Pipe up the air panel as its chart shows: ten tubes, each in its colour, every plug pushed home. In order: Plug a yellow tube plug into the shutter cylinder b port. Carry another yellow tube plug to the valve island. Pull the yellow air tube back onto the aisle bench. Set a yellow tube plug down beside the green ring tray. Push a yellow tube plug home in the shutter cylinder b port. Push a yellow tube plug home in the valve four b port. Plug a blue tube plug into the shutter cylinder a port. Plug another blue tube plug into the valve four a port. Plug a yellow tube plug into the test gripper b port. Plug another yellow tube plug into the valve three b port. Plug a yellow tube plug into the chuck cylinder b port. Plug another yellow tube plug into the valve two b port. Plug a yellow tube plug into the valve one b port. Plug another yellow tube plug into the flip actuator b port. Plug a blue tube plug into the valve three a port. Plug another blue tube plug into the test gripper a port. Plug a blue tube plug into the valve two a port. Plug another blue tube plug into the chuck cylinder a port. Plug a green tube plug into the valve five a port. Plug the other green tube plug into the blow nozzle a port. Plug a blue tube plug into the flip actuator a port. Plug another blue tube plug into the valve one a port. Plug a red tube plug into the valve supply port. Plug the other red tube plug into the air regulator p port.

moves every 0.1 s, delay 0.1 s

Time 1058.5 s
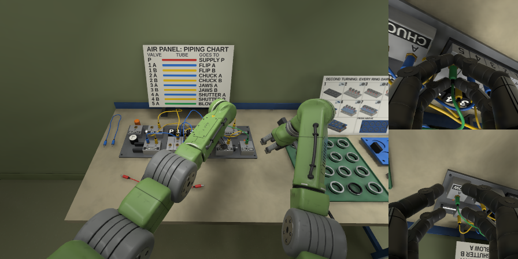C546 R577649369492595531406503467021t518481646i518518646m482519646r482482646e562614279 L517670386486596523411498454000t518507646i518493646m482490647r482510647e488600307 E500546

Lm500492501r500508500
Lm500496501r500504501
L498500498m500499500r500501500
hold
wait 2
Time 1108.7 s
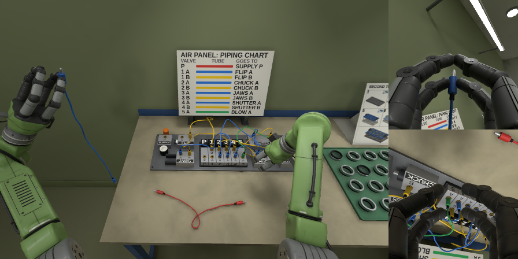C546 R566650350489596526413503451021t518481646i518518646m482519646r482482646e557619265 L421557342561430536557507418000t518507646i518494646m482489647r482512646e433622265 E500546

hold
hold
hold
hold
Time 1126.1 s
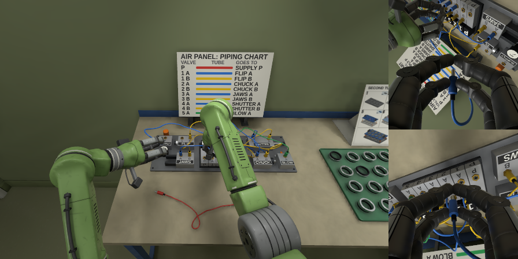C546 R523654366511597521406503535000t518494646i518506646m482511647r482488646e540612280 L473628345558554561428569508000t518507646i518494646m482489647r482511646e452635245 E500546

L498509499501502515500
L498509498500502516500
L498509498500502516500
L499509499499502516500
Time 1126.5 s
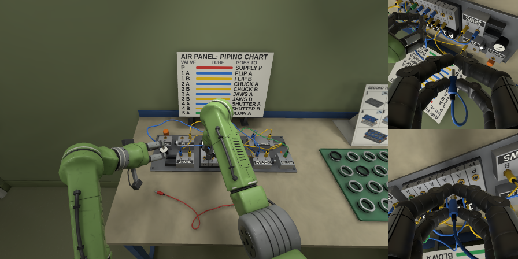C546 R523654366511597521406503535000t518494646i518506646m482511647r482488646e539612280 L471632345547565560415552511000t518507646i518494646m482489647r482511646e452635246 E500546

L499509500498503516500
L498509500497503515500
L498509499496503515500
L498509499495503515500
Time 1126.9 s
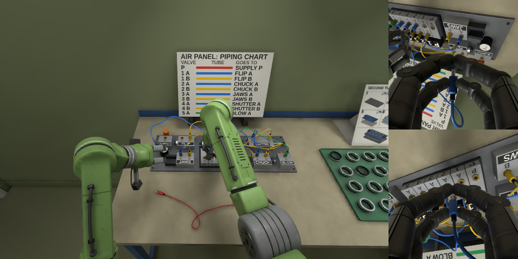C546 R523654366511597521406503535000t518494646i518506646m482511647r482488646e539612280 L469636345534575557406532514000t518507646i518494646m482489647r482511646e452634249 E500546

L498509499495504514500
L498510499494504514500
L499510499493504513500
L498509499492504512500
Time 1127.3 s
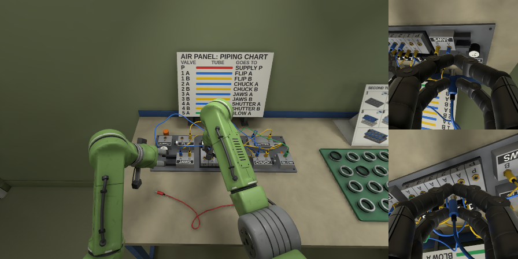C546 R523654366511597521406503535000t518494646i518506646m482511647r482488646e539612280 L467640345520585549402513517000t518507646i518494646m482489647r482511646e453632254 E500546

L498508500492505510500
L499506500494504508500
L499504500496503505500
L500502499498501503500
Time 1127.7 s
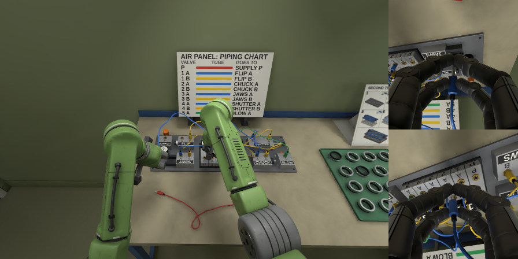C546 R523654366511597521406503535000t518494646i518506646m482511647r482488646e539612280 L466643345509592539403500523000t518507646i518494646m482489647r482511646e454629259 E500546

L500500499499500501500
hold
hold
hold
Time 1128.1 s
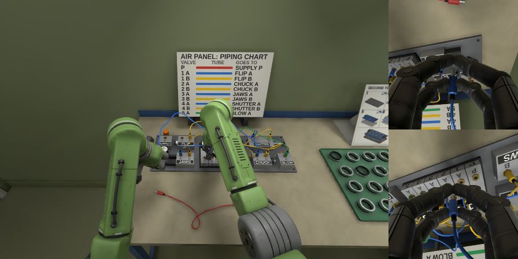C546 R523654366511597521406503535000t518494646i518506646m482511647r482488646e539612280 L466644345508593537403498524000t518507646i518494646m482489647r482511646e454628260 E500546

hold
hold
L500500499
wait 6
R499502502501502501500
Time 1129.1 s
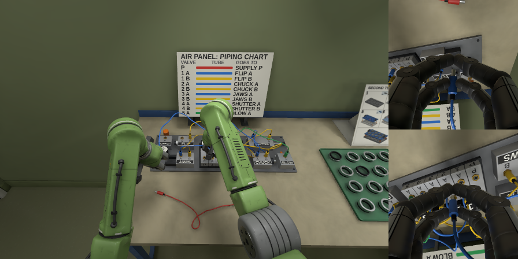C546 R523654366511597521406503535000t518494646i518506646m482511647r482488646e539612280 L466644345508593537403499524000t518507646i518494646m482489647r482511646e454628260 E500546

R498505505501503501500
R497509507501504501500
R496512509501505502500
R496513508501505502500
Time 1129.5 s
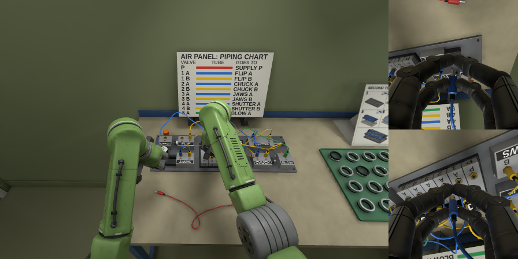C546 R522657369510597521408501539000t518494646i518506646m482511647r482488646e539613281 L466644345508593537403498524000t518507646i518494646m482489647r482511646e454628260 E500546

R497513507501504501500
R497513505501503501500
R498514503501502501500
R499515502501501501500
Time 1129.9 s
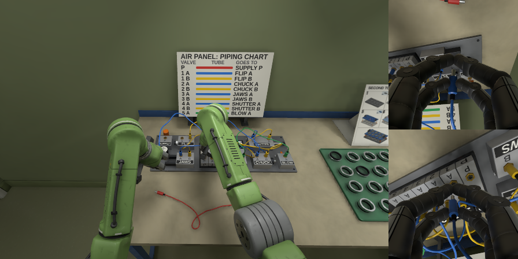C546 R520663372510597521410499544000t518494646i518506646m482511647r482488646e538614284 L466644345508593537403499524000t518507646i518494646m482489647r482511646e455628260 E500546

R500515501
R500512500
R500509499
R500505499
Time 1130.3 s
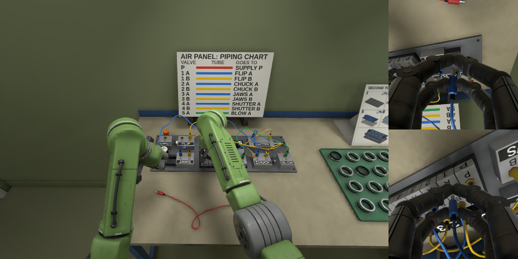C546 R520669373509597521411499545000t518494646i518506646m482511647r482488646e538616284 L466644345508593537403499524000t518507646i518494646m482489647r482511646e454628260 E500546

hold
hold
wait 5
R500499498
R500499497
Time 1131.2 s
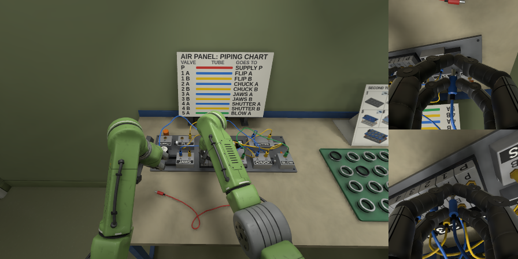C546 R520670373509597522410499545000t518494646i518506646m482511647r482488646e538617284 L466644345508593537403499524000t518507646i518494646m482489647r482511646e454628260 E500546

R500501497
R500503498
R500505499
R500505499
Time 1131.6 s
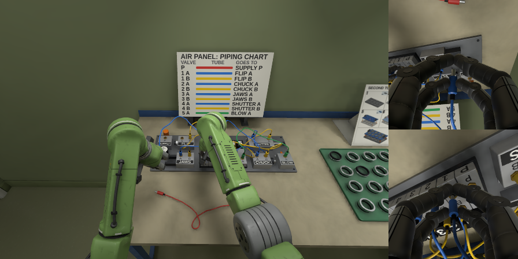C546 R520671372509597522410499545000t518494646i518506646m482511647r482488646e538617283 L466644345508593537403499524000t518507646i518494646m482489647r482511646e454628260 E500546

R500504499
R501503499
R501503499
hold
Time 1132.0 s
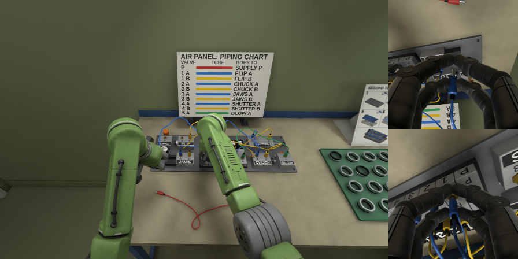C546 R520672372509597522411498545000t518494646i518506646m482511647r482489646e538618283 L466644345508593537403499524000t518507646i518494646m482489647r482511646e455628260 E500546

hold
hold
hold
hold
hold
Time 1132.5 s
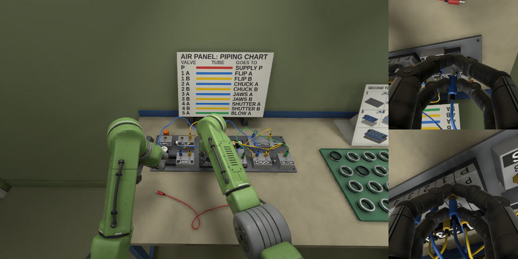C546 R520673373509597522410498545000t518494646i518506646m482511647r482489646e538618283 L466644345508593537403499524000t518507646i518494646m482489647r482511646e455628260 E500546

hold
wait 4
R500500498r500507498
Rt500500499i500498499m500495498r500505499
Rt500495500i500505500m500500499r500499500
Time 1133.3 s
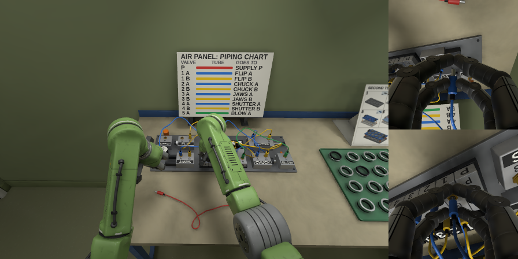C546 R519672372509597522410498545000t518494646i518506646m482511647r482488646e538618283 L466644345508593537403499524000t518507646i518494646m482489647r482511646e454628260 E500546

R501500499t500491501i500509501m500504500r500496500
Rt500492501i500509501m500505500r500496500
Rr500496500
Rm500502500r500498500
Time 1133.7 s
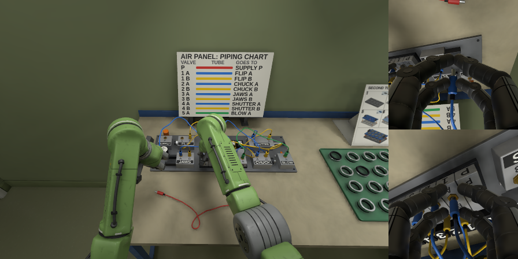C546 R520673372509597522410499545013t518485647i518514647m482515647r482485647e538618283 L466644345508593537403499524000t518507646i518494646m482489647r482511646e454628260 E500546

hold
hold
hold
hold
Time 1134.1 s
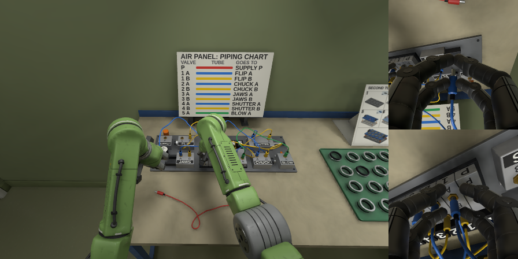C546 R520673372509597522411499545016t518484647i518516647m482516647r482484647e538618283 L466644345508593537403499524000t518507646i518494646m482489647r482511646e454628260 E500546

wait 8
R500497498499501500500
R499494498498501499500
R498492498
R498492498498500499500
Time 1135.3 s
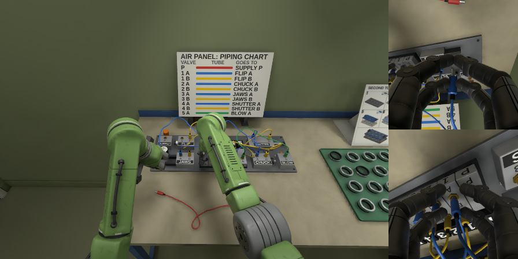C546 R520672372510597520411500545016t518484647i518516647m482516647r482484647e538617284 L466644345508593537403499524000t518507646i518494646m482489647r482511646e454628260 E500546

R499493498497501499500
R499493498498501499500
R500495498
hold
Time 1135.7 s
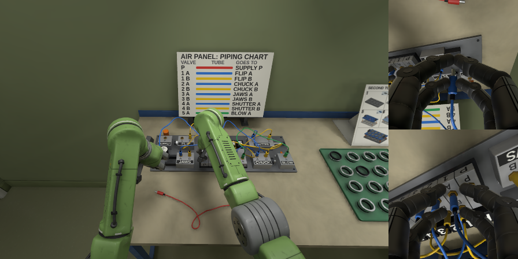C546 R519669372511598517411502546016t518484647i518516647m482516647r482484647e537615286 L466644345508593537403499524000t518507646i518494646m482489647r482511646e455628260 E500546

hold
hold
hold
hold
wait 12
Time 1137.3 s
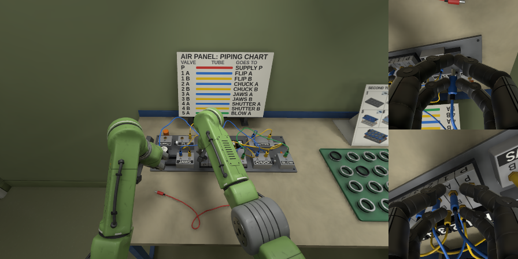C546 R519669371512598517411503546016t518484647i518516647m482516647r482484647e537615285 L466644345508593537403499524000t518507646i518494646m482489647r482511646e454628260 E500546

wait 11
R499500499
R499501499
hold
hold
